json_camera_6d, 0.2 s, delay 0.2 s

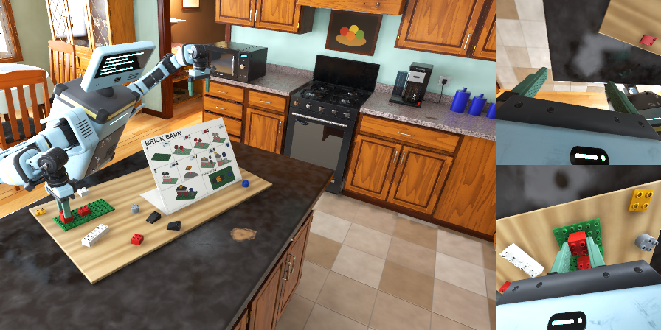R -655 168 1238, -6 88 46, -75 -35 56, 31. L -260 -393 1855, -7 88 46, -62 32 -71, 110. Base. Camera 831, 7 -88 -47
{"right": {"position": [-0.655, 0.168, 1.238], "rotation": [-0.657, 0.313, -0.685, -0.751, -0.350, 0.560], "gripper": 0.031}, "left": {"position": [-0.260, -0.393, 1.855], "rotation": [0.780, 0.342, -0.524, -0.622, 0.323, -0.714], "gripper": 0.110}, "base": [0.000, 0.000, 0.000]}

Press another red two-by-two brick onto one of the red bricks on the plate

{"right": {"position": [-0.656, 0.169, 1.239], "rotation": [-0.657, 0.307, -0.688, -0.750, -0.355, 0.557], "gripper": 0.054}, "left": {"position": [-0.260, -0.393, 1.854], "rotation": [0.780, 0.343, -0.524, -0.622, 0.323, -0.713], "gripper": 0.110}, "base": [0.000, 0.000, 0.000]}
